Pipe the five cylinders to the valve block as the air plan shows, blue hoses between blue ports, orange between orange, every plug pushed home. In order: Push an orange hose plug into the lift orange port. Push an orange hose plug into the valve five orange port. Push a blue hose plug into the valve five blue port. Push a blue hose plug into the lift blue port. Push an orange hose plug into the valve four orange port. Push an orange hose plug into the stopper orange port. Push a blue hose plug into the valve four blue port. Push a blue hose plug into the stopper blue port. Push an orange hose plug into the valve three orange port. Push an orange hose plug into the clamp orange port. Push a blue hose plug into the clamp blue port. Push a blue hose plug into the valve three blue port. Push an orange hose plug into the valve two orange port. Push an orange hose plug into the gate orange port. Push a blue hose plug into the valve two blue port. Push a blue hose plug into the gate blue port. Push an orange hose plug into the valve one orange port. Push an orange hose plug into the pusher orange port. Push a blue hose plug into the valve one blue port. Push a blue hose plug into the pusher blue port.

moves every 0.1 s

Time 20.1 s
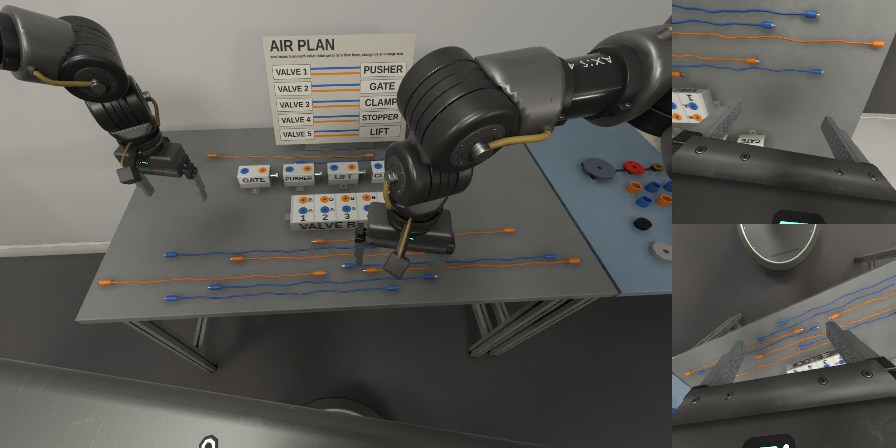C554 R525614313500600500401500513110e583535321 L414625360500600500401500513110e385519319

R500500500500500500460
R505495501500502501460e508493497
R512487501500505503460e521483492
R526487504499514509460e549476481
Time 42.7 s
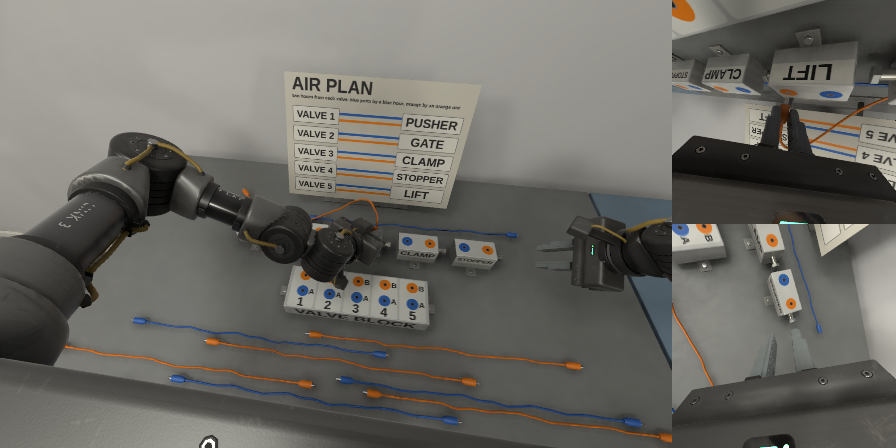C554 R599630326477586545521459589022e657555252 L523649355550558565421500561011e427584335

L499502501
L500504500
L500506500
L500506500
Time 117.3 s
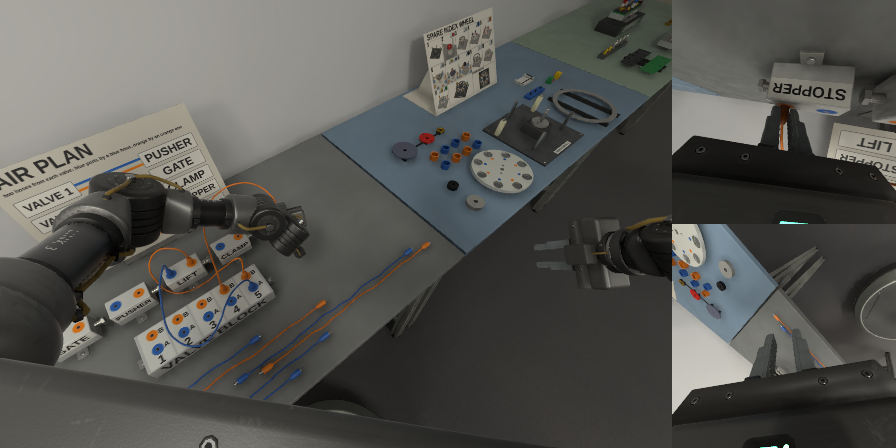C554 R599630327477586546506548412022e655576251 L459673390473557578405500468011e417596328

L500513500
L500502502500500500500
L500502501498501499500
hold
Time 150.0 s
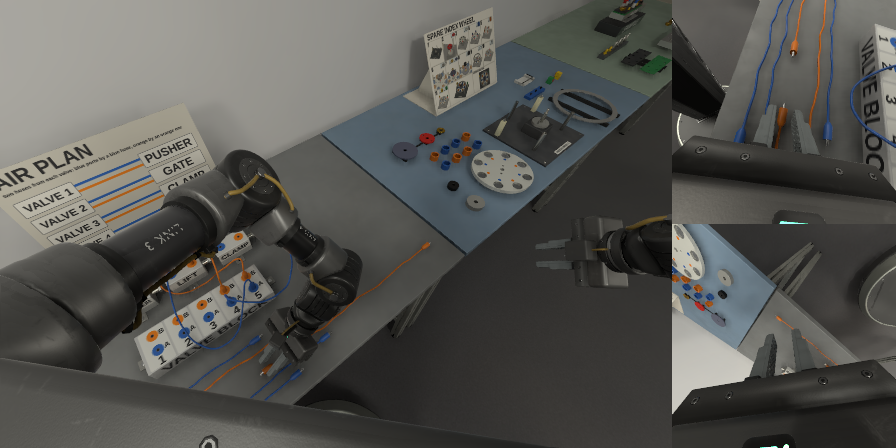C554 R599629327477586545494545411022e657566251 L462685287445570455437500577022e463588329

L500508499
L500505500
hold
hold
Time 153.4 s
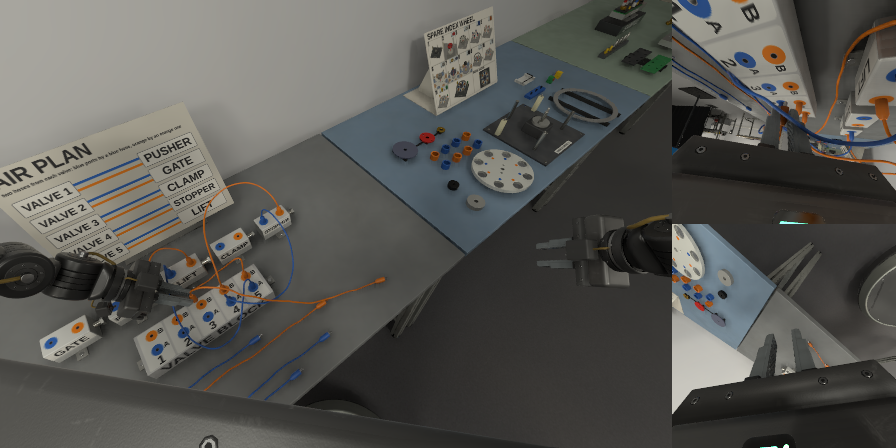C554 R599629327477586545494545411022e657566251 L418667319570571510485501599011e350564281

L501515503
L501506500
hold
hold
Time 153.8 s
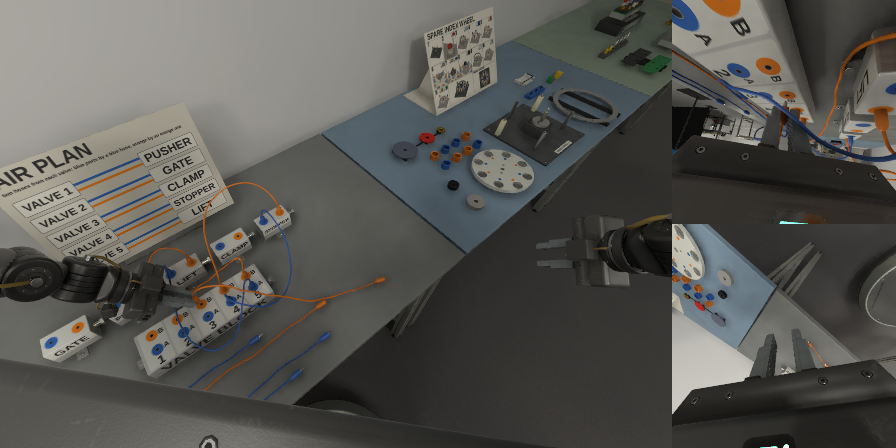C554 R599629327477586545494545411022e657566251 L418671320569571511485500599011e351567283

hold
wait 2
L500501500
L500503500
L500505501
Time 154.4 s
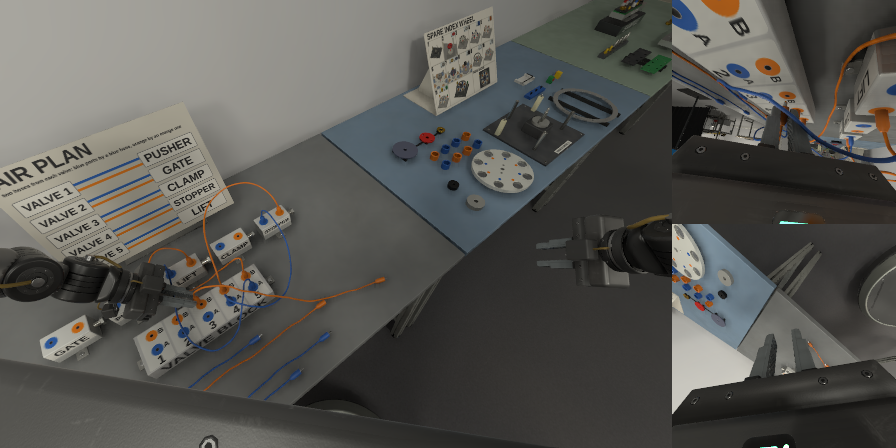C554 R599629327477586545494545411022e657566251 L418671320570571511485500599011e351567284

L500506501
L500507500
L500507500e501506499
L500506500e501507498
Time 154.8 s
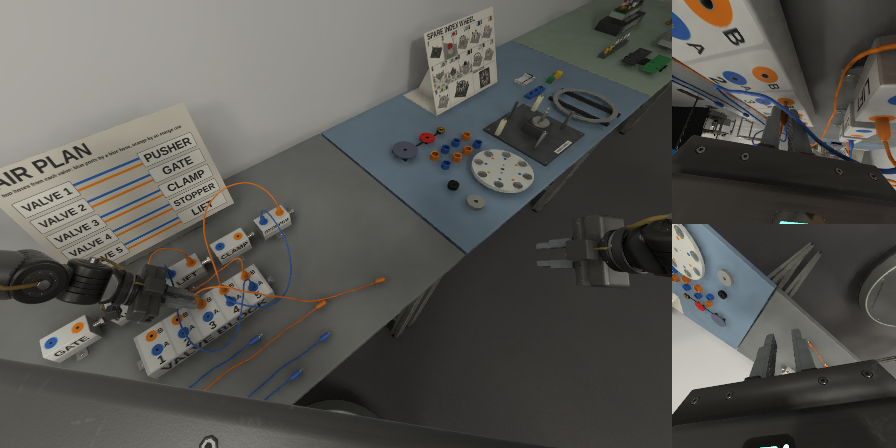C554 R599629327477586545494545411022e657566251 L418674320570571510485500599011e352569284

L500506500
L500508500
L500509500
L500510500
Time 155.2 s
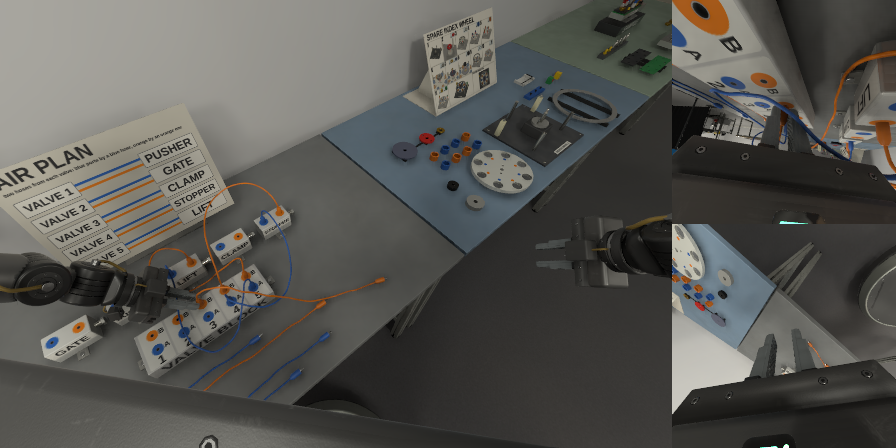C554 R599629327477586545494545411022e656566252 L418676321570570511485500599011e352571285

L500510500
L500500501500500500500
L500500500
hold
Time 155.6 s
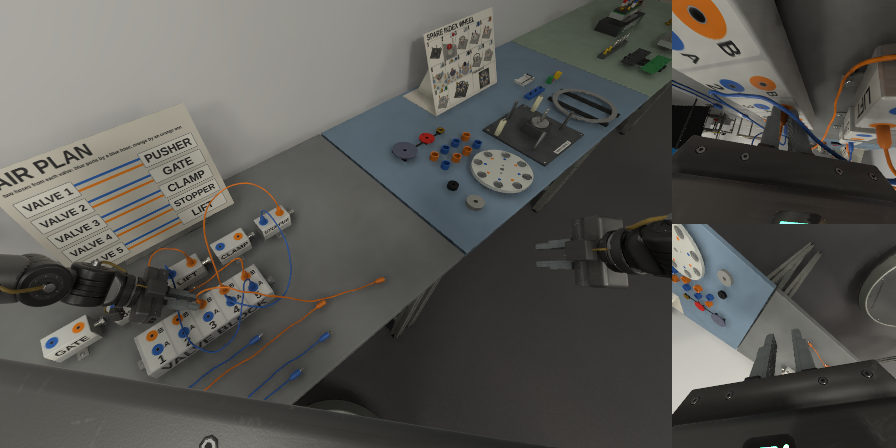C554 R599629327477586545494545411022e657566251 L418676321570570511485500599011e352571284

L500501500500500501500
hold
hold
L500499500
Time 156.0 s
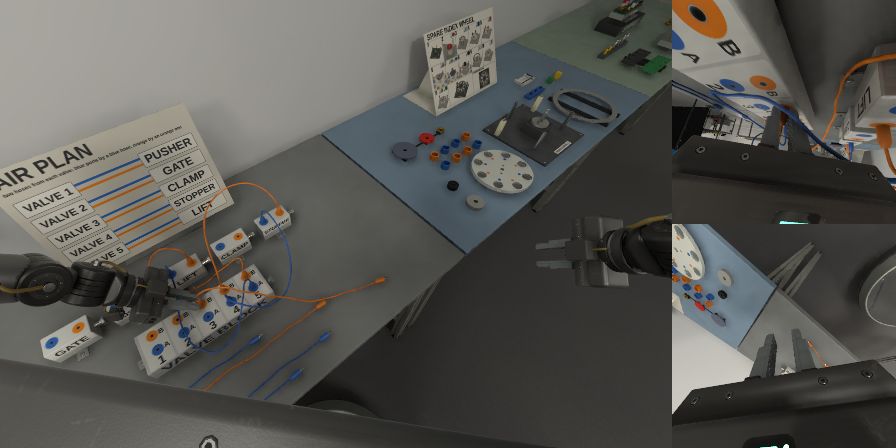C554 R599629327477586545494545411022e657566252 L418676321570571511485500599011e352571285

hold
L500498500
hold
hold
L500500500
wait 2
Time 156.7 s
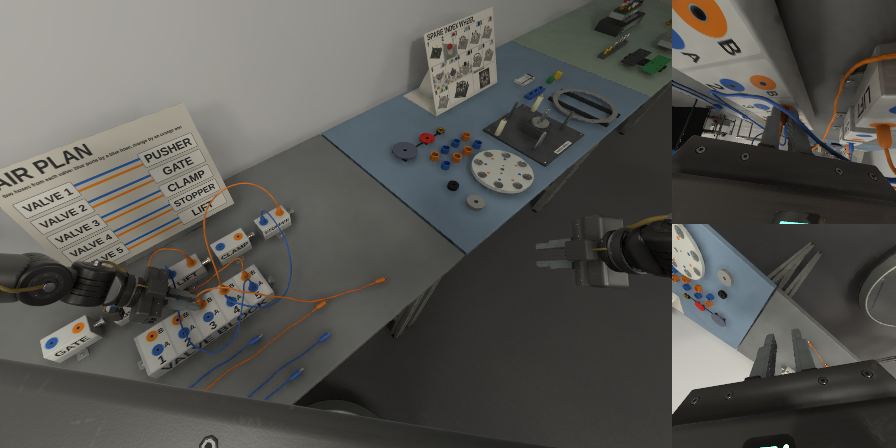C554 R599629327477586545494545411022e657566251 L418676321570571511485500599011e352571284

hold
L500500499500500500514
L500500499500500500511
hold
hold
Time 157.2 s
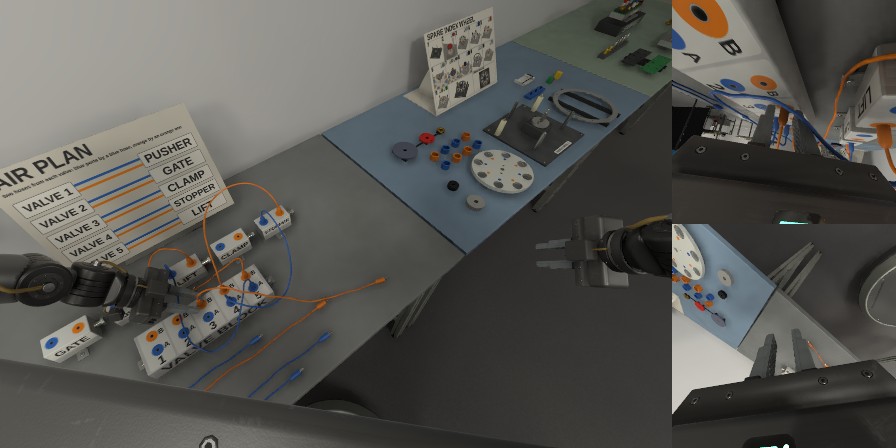C554 R599629327477586545494545411022e657566251 L418676320570571511485500599024e352571284

L497497500
L490489499
L482478498
L475463497
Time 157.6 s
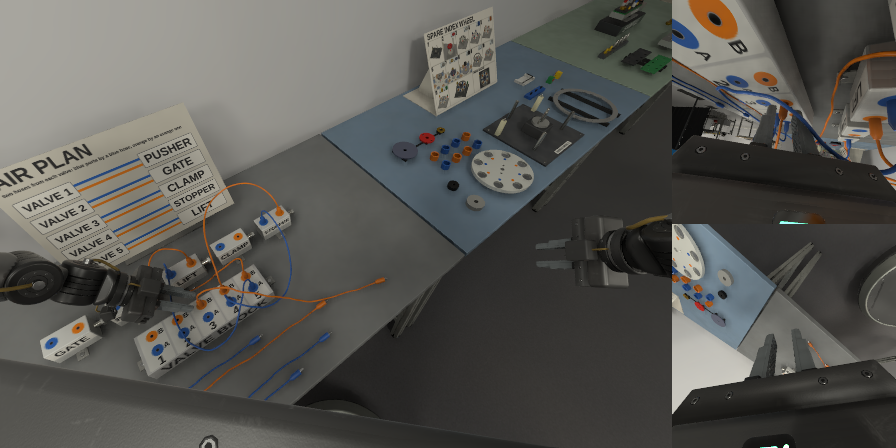C554 R599629327477586545494545411022e657566251 L415672320570571511485500599022e350568281

L477453497503503501500
L492446499511510503500
L512448501520518506500
L529455504527524507500
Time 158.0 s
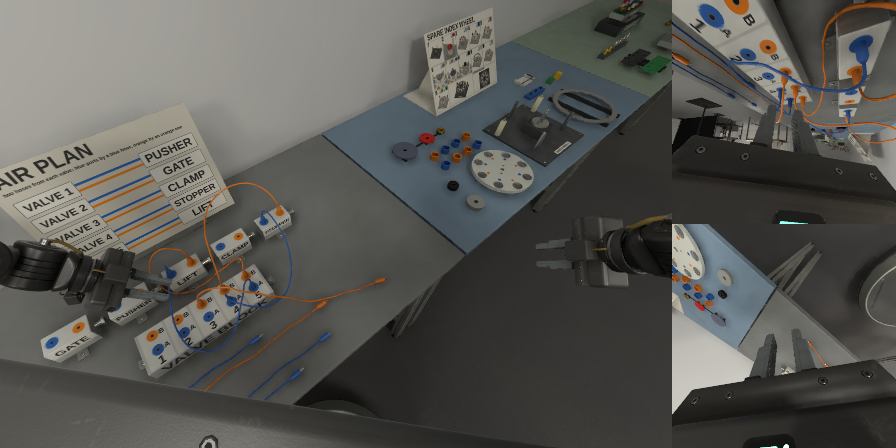C554 R599629327477586545494545411022e657566252 L411653320568572513497486599022e345558268

L539463506530527508500
L545471508531528508500
L548476508531528508500
L551482508531527508500
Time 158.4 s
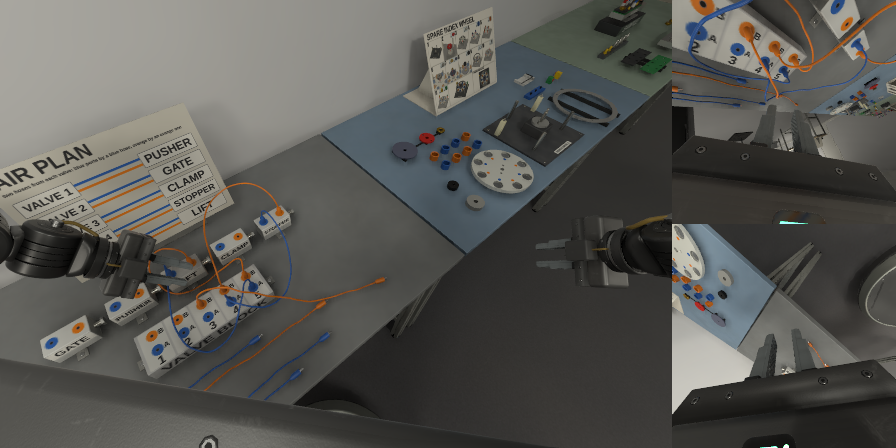C554 R599629327477586545494545411022e657566251 L427640322565574518536449578022e345557270

L552486508531527508500
L554490508530526507500e516508541
L556494509530527507500
L556499509530526508500
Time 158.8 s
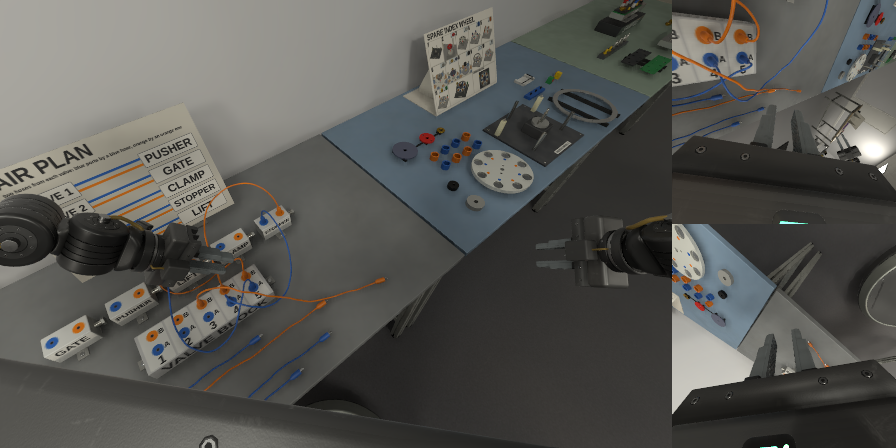C554 R599629327477586545494545411022e657566251 L449636326565571525563430533022e351560285

L556504508530526508500
L557507508530526507500
L557512508530526507500e539528545
L556517508530525507500
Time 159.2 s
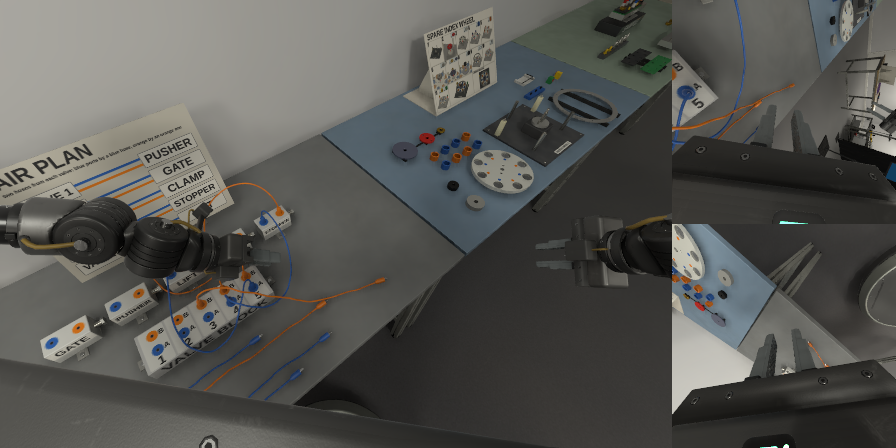C554 R599629327477586545494545411022e657566251 L471638329568567530573435479022e364570304

L555522508530525508500
L553526508529525507500
L552531508528524507500e546538522
L550537507527523507500
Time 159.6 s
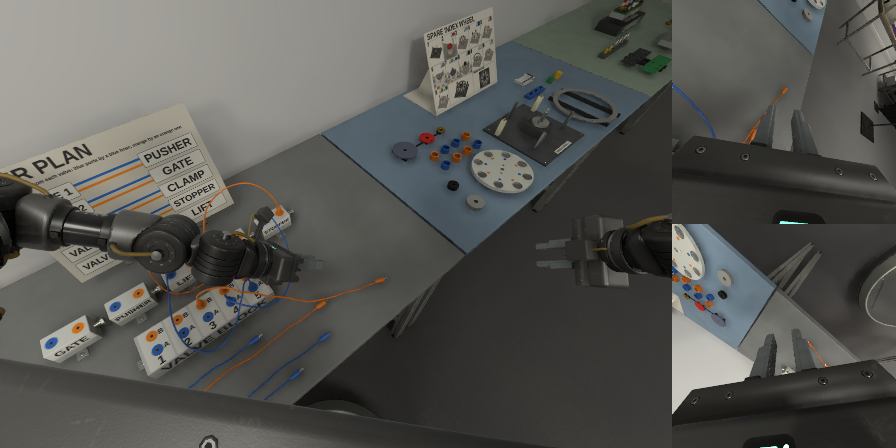C554 R599629327477586545494545411022e657566251 L493648332572562531563460434022e382584316

L548541507527523507500
L546546507525522506500
L542548508522519505500
L535546507515512504500
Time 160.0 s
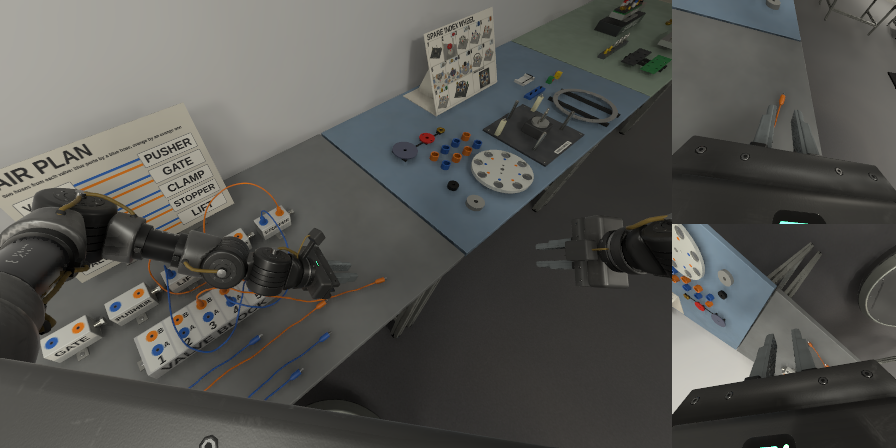C554 R599629327477586545494545411022e656566251 L512665335576558530542492409022e400598320

L527540506508507502500e537523500
L520530505
L512519505501500500500
L505509502
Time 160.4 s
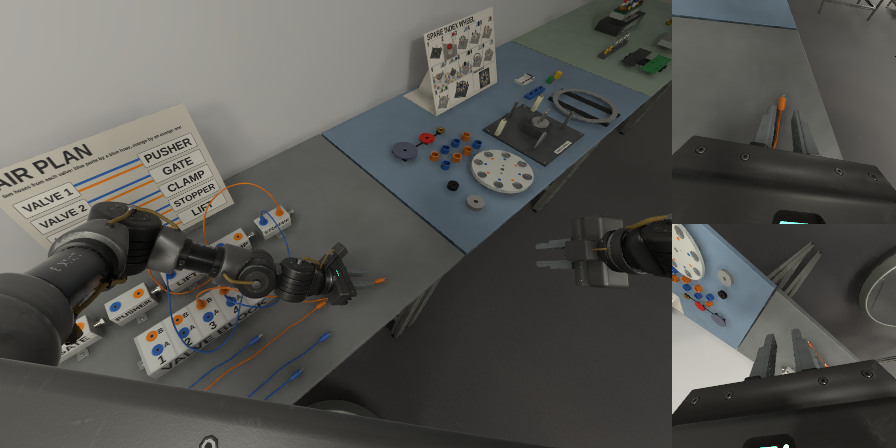C554 R599629327477586545494545411022e656566251 L521678337576557529536500407022e412606320

hold
L499500500500500500500
hold
hold
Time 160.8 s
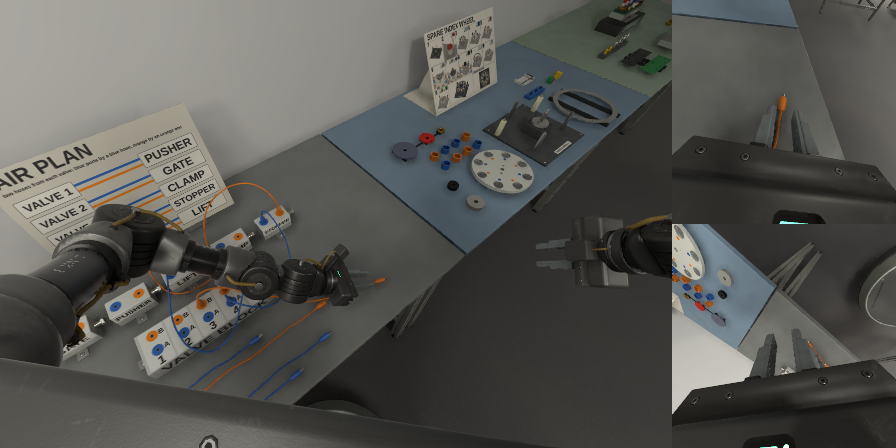C554 R599629327477586545494545411022e657566251 L521678338576557530536500407022e413606319

L506502503
L514504506
L520507507
L520510508
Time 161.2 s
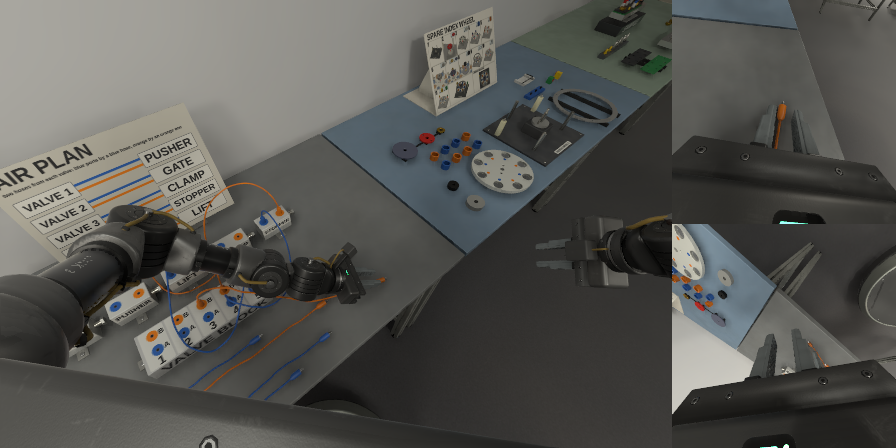C554 R599629327477586545494545411022e657566251 L527680340576557530536500407022e418607320

L514513506
L508515503
L502513500
L500510500
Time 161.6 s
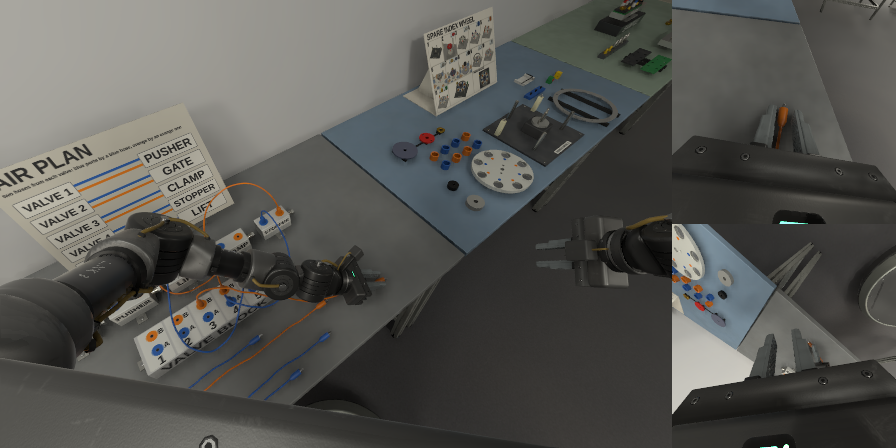C554 R599629327477586545494545411022e657566251 L530686341576557530536500407022e423611319

hold
hold
L500500500
L500500500500501500478
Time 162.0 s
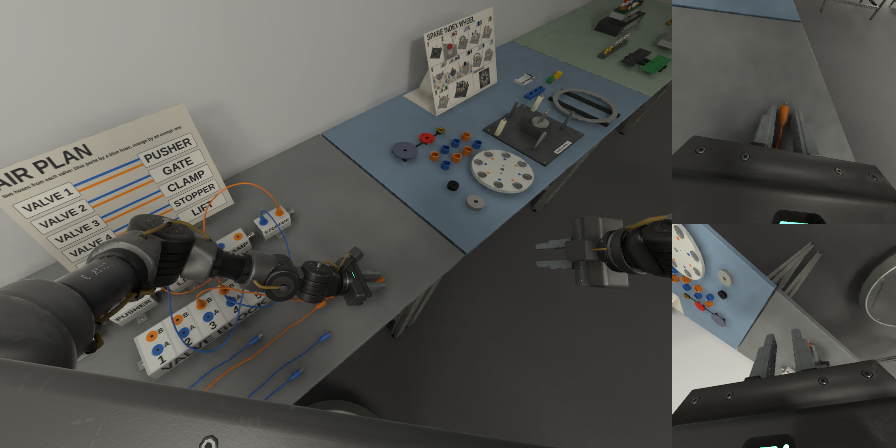C554 R599629327477586545494545411022e656566251 L530687341576557530536500407022e424611318

hold
hold
hold
hold
hold
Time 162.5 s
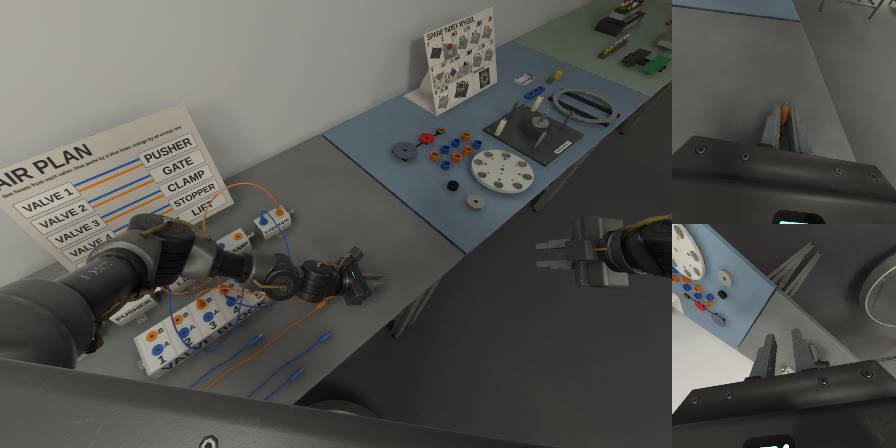C554 R599629327477586545494545411022e657566251 L530687341577557529536500407011e424611318

L497485498
L492468495499499500500
L481452490491494499500
L469448485482488498500e457470509
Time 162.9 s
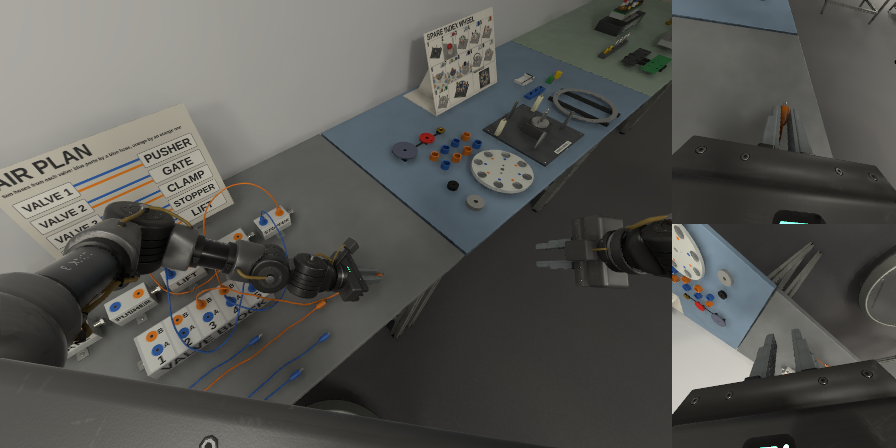C554 R599629327477586545494545411022e656566251 L525673338575559529540493409011e417606321

L459449485475483496500e452467506
L454454487470479495500
L450460491468476495500
L448464494466475496500
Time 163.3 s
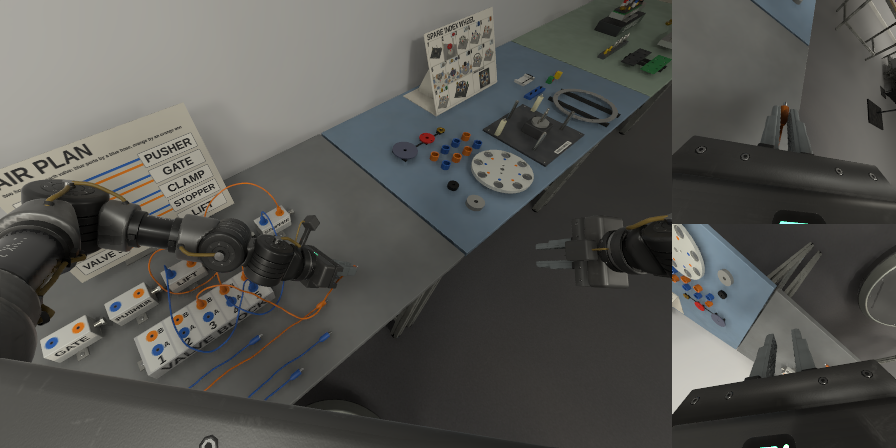C554 R599629327477586545494545411022e657566251 L507656333571565526562457434011e397593321

L446469499466473496500
L445473503466472497500e458459491
L444478507466470497500e461460488
L445482510466469497500e463462485
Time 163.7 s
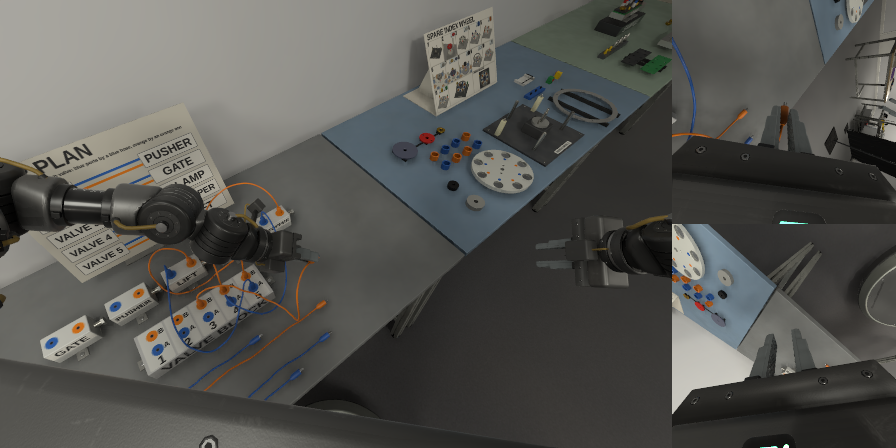C554 R599629327477586545494545411022e657566251 L485645335566572521575435487011e380578317

L446486513467468497500
L447489516468468497500
L448494520468467497500
L449498523468467497500
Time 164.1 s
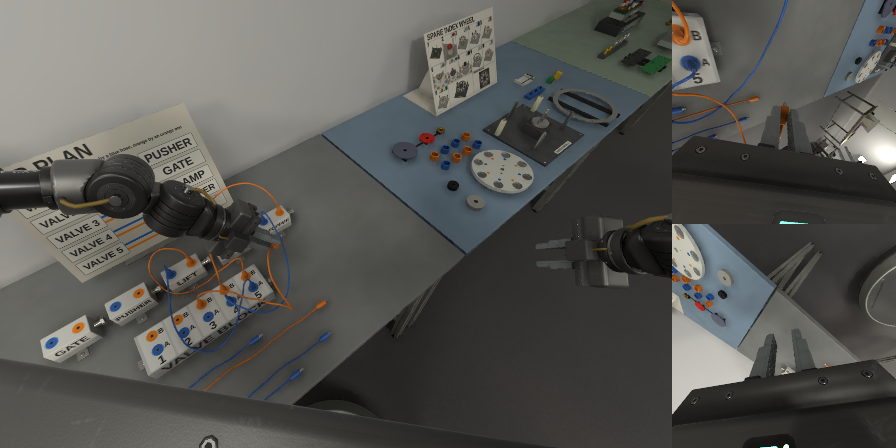C554 R599629327477586545494545411022e657566251 L465641341561577517564439547011e368568309

L451503526469466497500
L453507528470466497500
L456513530471465497500
L458519533471465497500
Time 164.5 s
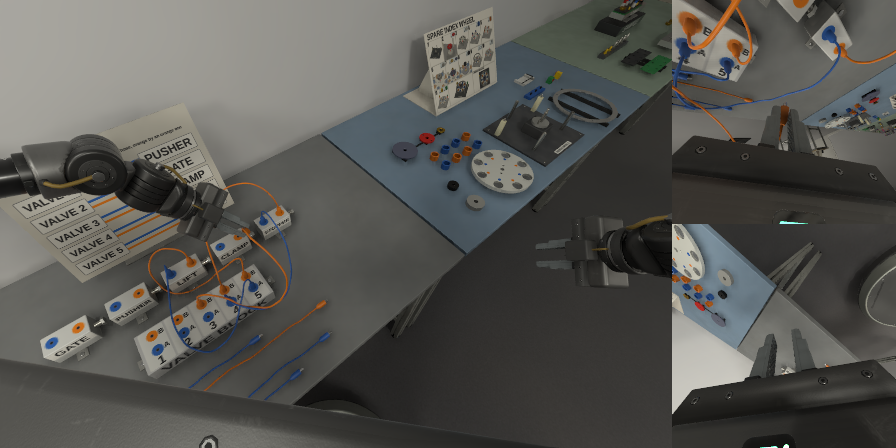C554 R599629327477586545494545411022e657566251 L446645353558580512528466590011e363565304

L463527534472466497500e508506508
L466535535474468497500
L474541531481475498500
L480544525488484499500
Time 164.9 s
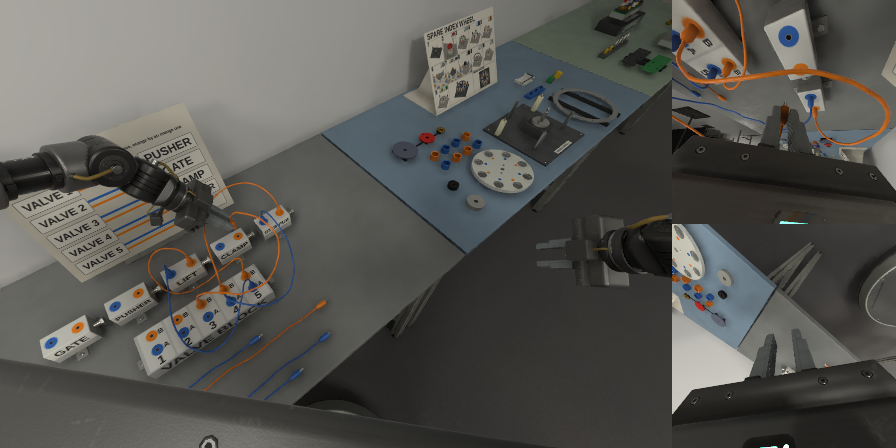C554 R599629327477586545494545411022e657566251 L434659365558581508489498599011e368570309

L489538516495493500500
L495528508
L499515502
L500506500
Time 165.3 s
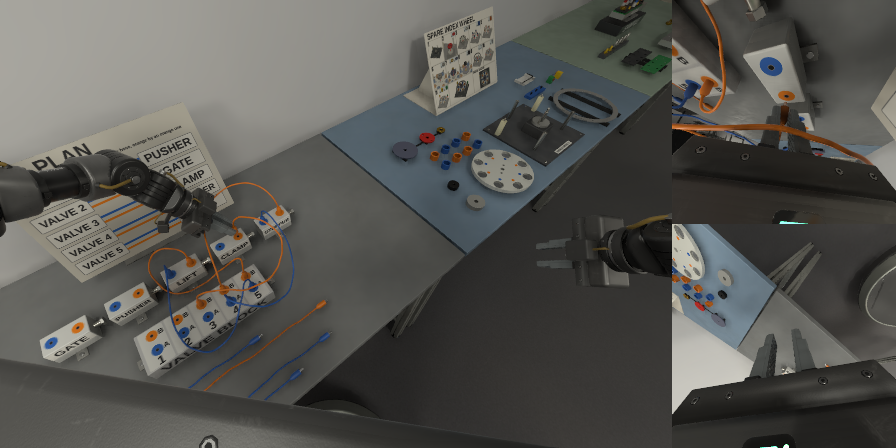C554 R599629327477586545494545411022e657566251 L432668369557581508485500599011e374576312

hold
hold
hold
hold
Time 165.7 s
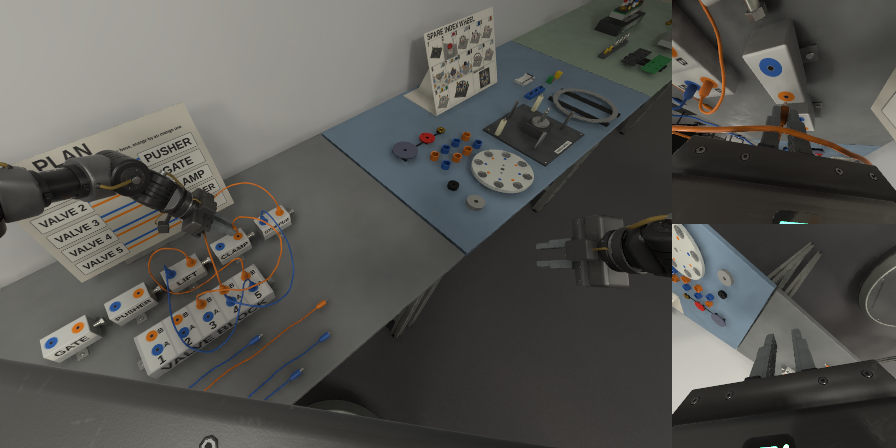C554 R599629327477586545494545411022e657566251 L432669369557581509485500599011e374577312

hold
hold
hold
L500502500
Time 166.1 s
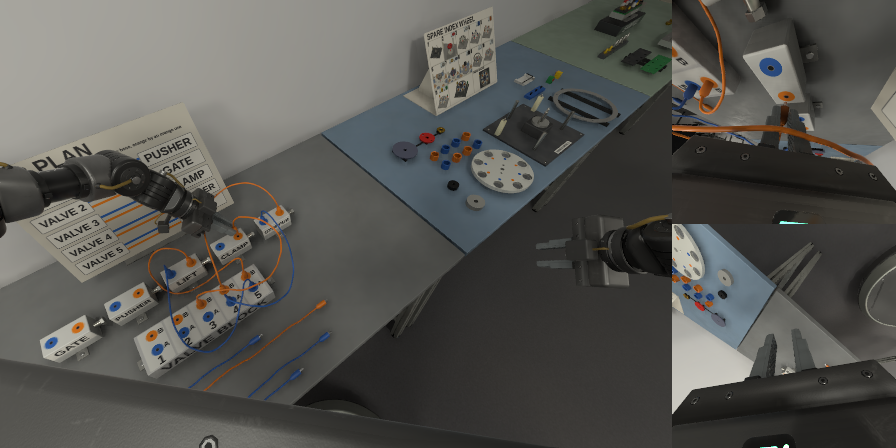C554 R599629327477586545494545411022e657566251 L432669369557581509485500599011e374577312

L499505500
L500507500
L500506500500499500500
L501506500
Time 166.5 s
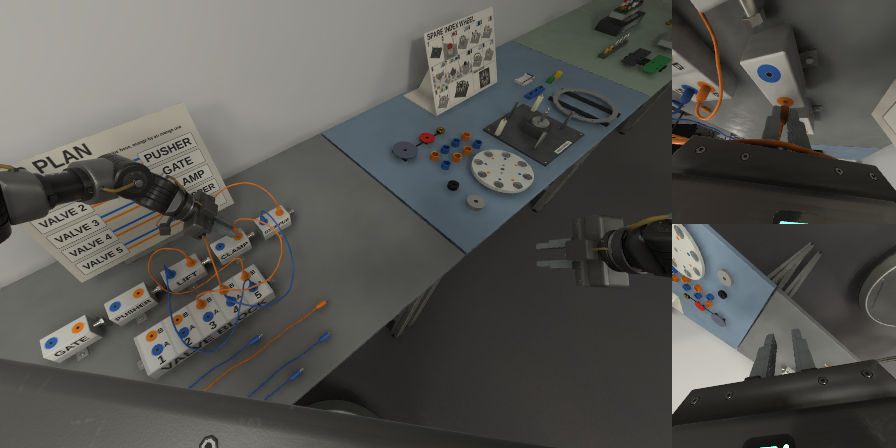C554 R599629327477586545494545411022e657566251 L432671369557581509485500599011e375578312

L500506499
L500506500
L500508500
L500509500
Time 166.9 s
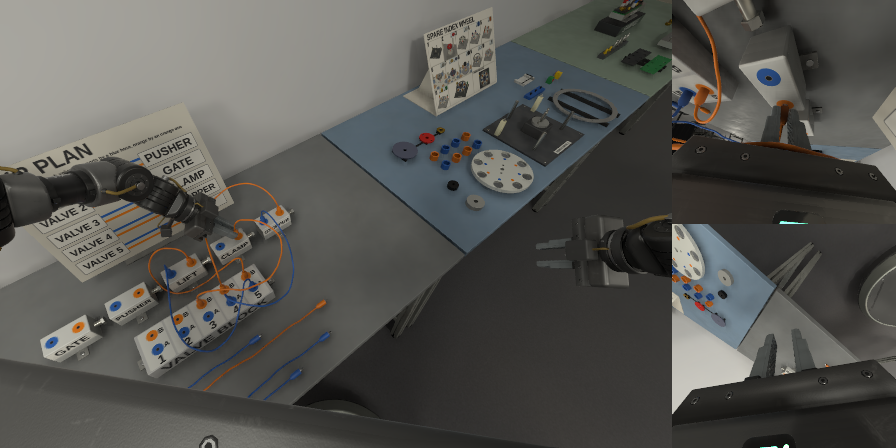C554 R599629327477586545494545411022e657566252 L431672369558581509485500599011e375579313

L500510500
L500512500
L500512500
L499513500
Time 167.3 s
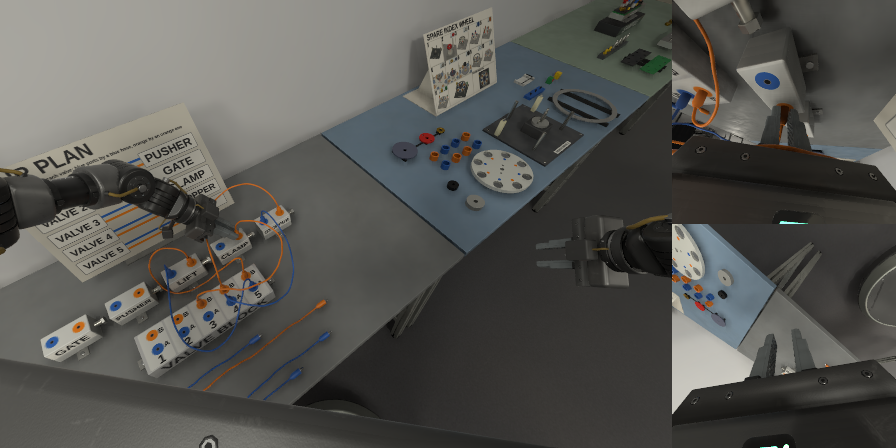C554 R599629327477586545494545411022e656566252 L431674370559580510485499599011e375580314

L499501500
hold
hold
L500500500500500500500
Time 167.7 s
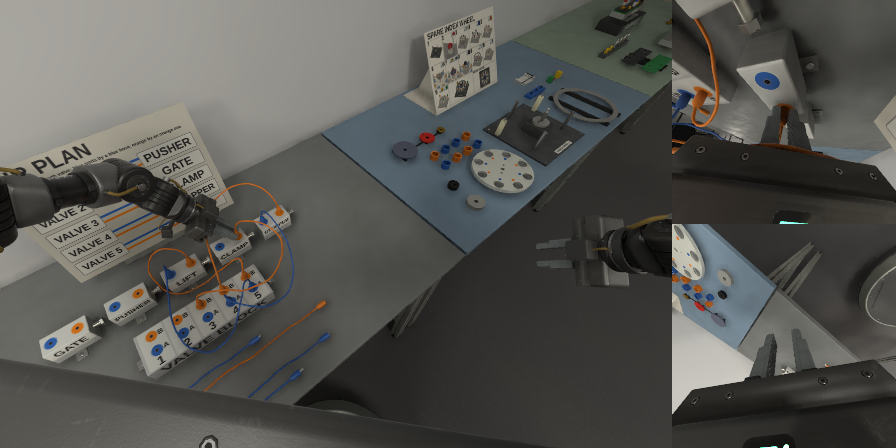C554 R599629327477586545494545411022e657566251 L432674368558581509485500599011e375580312

hold
hold
L499499500
L499498500
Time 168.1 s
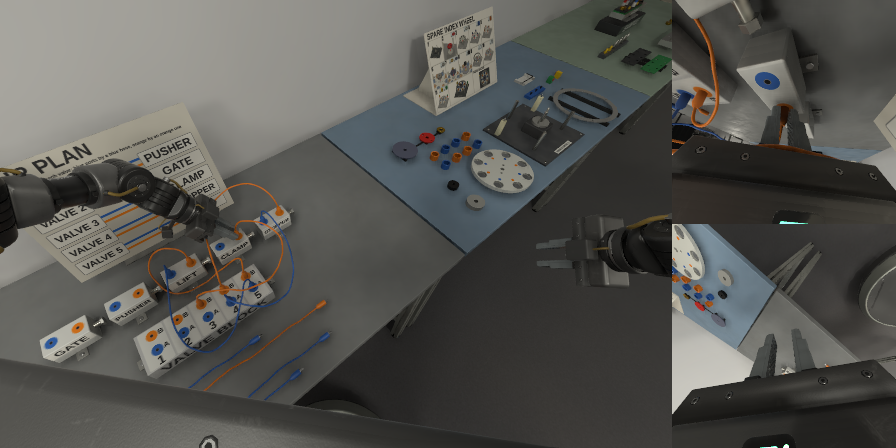C554 R599629327477586545494545411022e657566251 L432674369558581509485500599011e375580312

hold
L499498500500500501500
hold
hold
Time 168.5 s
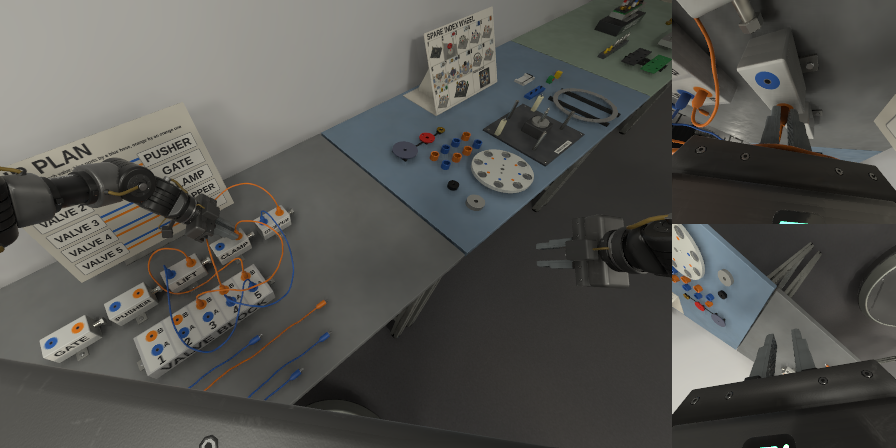C554 R599629327477586545494545411022e657566251 L432674368557582509485500599011e376580313

L500500500
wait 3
L500500500500500500515
L500500499500500500511
hold
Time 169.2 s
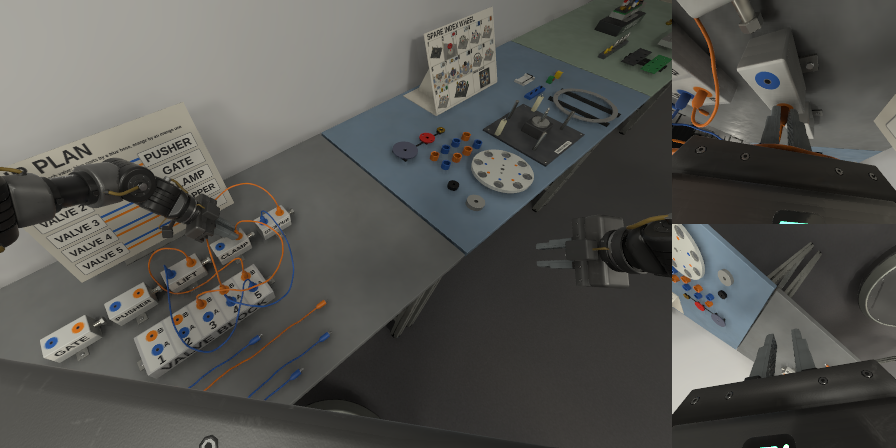C554 R599629327477586545494545411022e657566251 L432674369557582509485500599012e376580313

hold
L499499500
L494492499
L488482498
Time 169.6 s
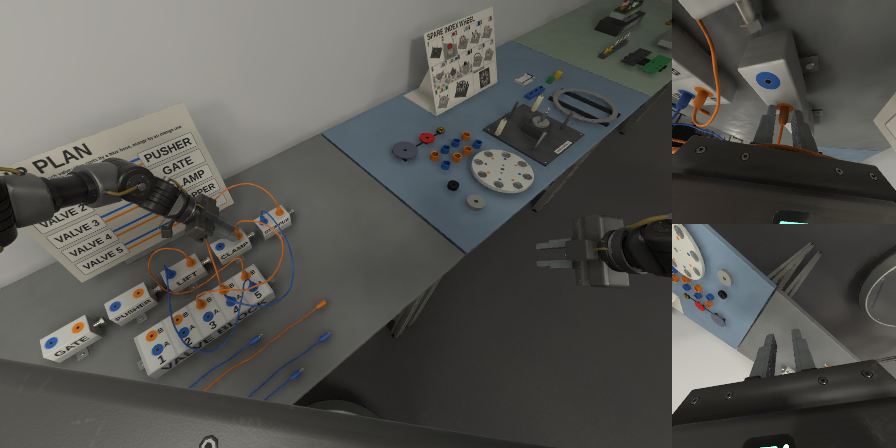C554 R599629327477586545494545411022e657566251 L431673368557582509485500599022e375579312

L480466494
L476453488
L479447475504506499500
L487448461509514497500
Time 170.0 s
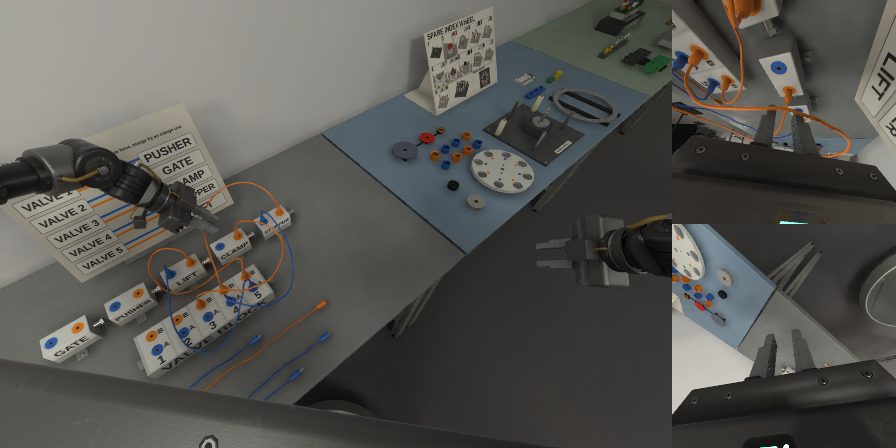C554 R599629327477586545494545411022e657566251 L423656363557581509487498599022e364569304

L496456450516522496500
L502463444521528495500
L508474441525530495500
L512481440527530495500
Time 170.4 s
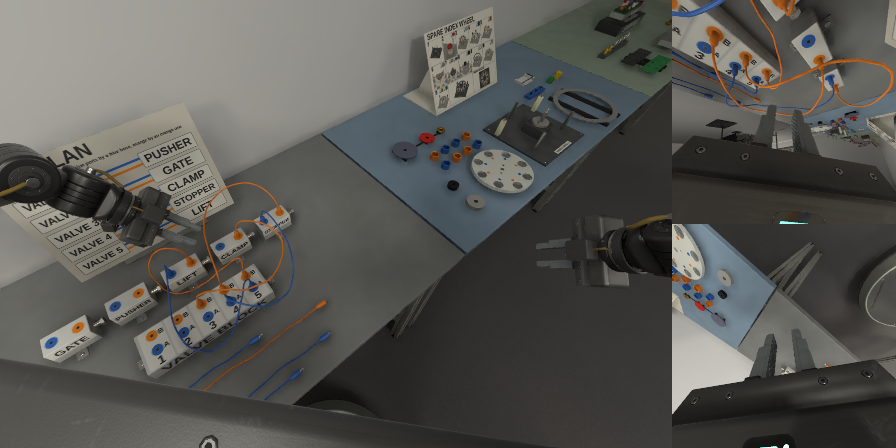C554 R599629327477586545494545411022e657566251 L423641343564576510519472594022e351561286

L516489440529529495500
L518494440531528496500
L520500442533526497500
L521504444534524498500
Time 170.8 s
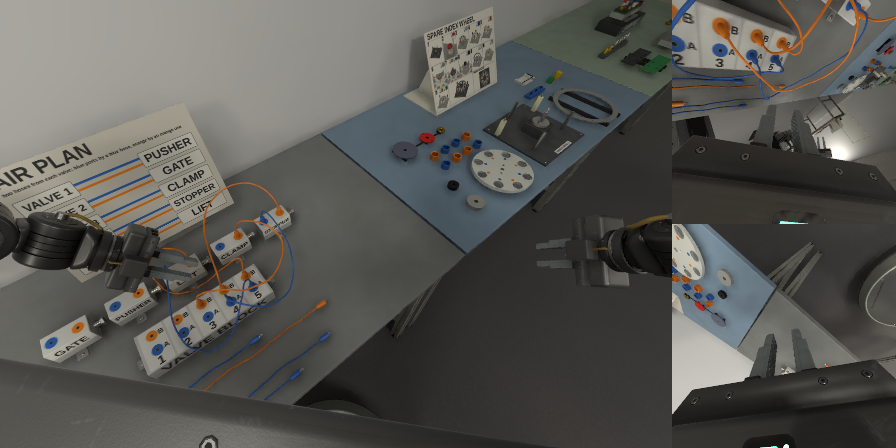C554 R599629327477586545494545411022e657566251 L429638323571569513545441567022e345557269

L522510447535523500500
L522515449536522502500
L523520453537520504500
L523523456538519506500
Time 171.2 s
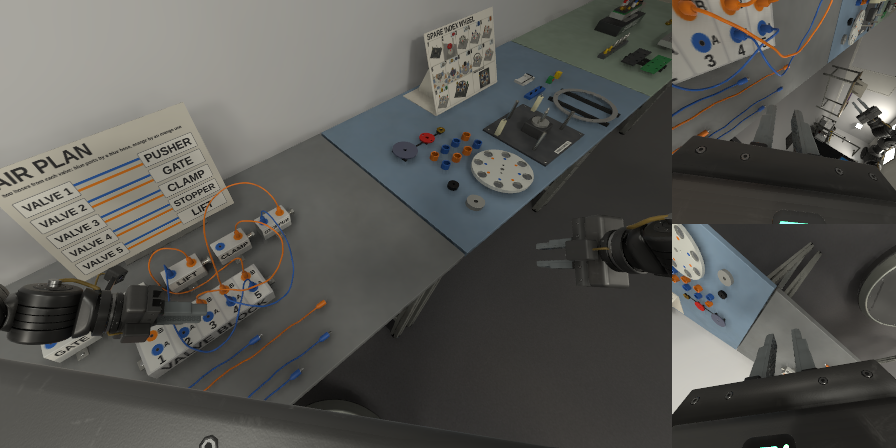C554 R599629327477586545494545411022e657566251 L439644300576561523561421509022e344559263

L523528460539518509500e509537518
L522532464539517512500
L521536472539516516500
L519540478539516519500e524570505
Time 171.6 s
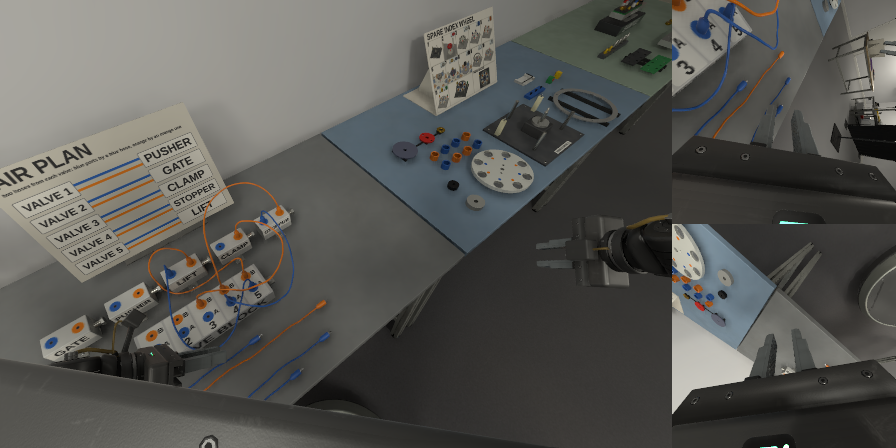C554 R599629327477586545494545411022e657566251 L446654287575557534567436461022e349577270

L515542491538516521500e525565497
L509543503536515523500
L499538519528511520500
L490531531518508514500
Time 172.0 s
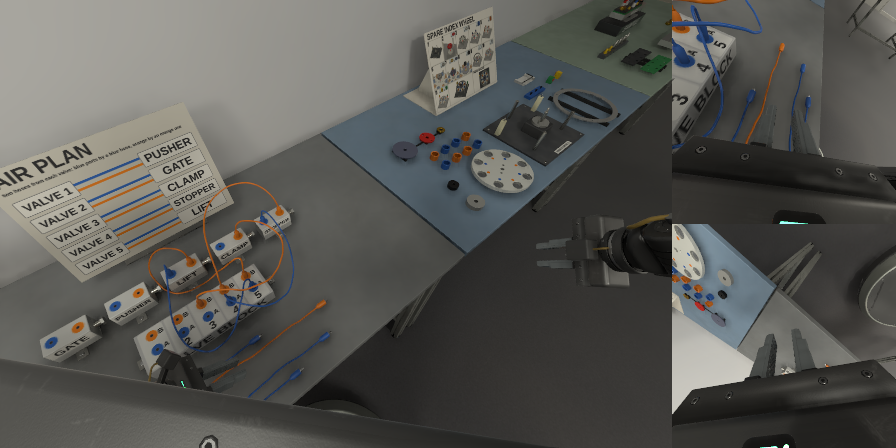C554 R599629327477586545494545411022e657566252 L451672286566557549565490425022e358598270

L484520535509504508500
L484510528
L488503516
hold
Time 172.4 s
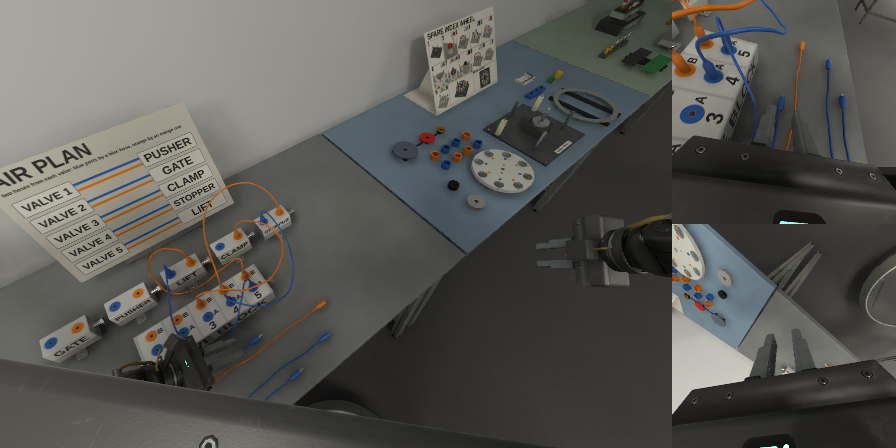C554 R599629327477586545494545411022e657566251 L446678296564557552563500422022e358596273

hold
hold
hold
L507502506
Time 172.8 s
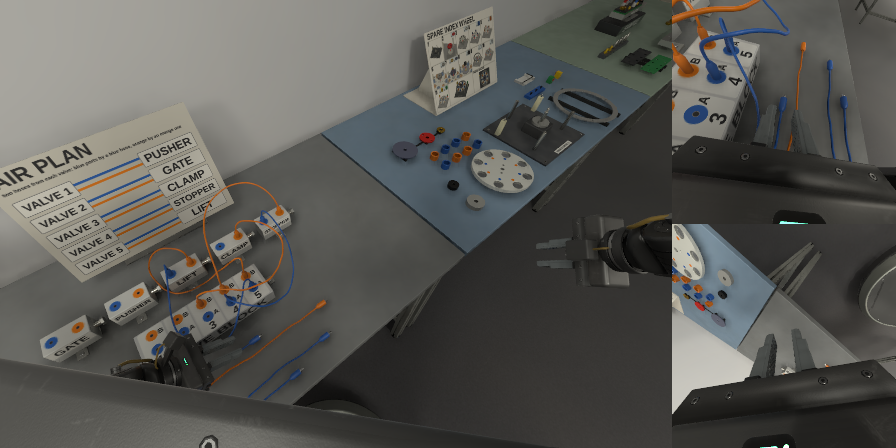C554 R599629327477586545494545411022e657566251 L445678297564557552563500422022e357596273

L514504511
L518508514
L517511513500501500500
L512514509
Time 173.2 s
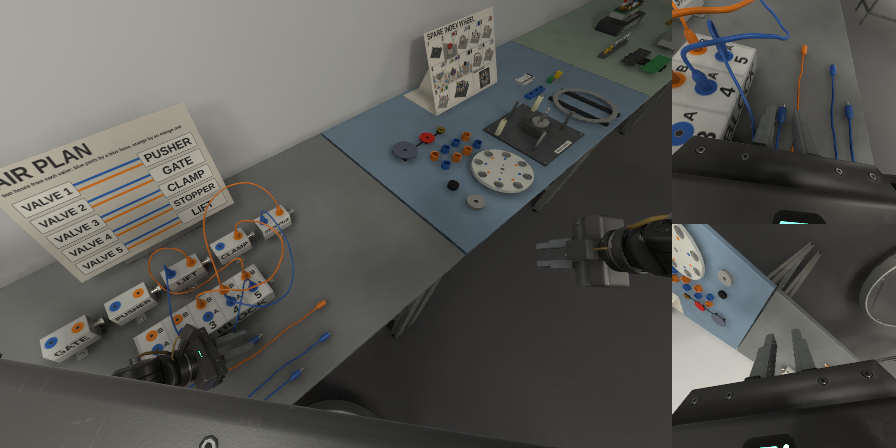C554 R599629327477586545494545411022e657566251 L451681301564557551562500422022e361600276

L506515505
L502513501
L500509500
hold
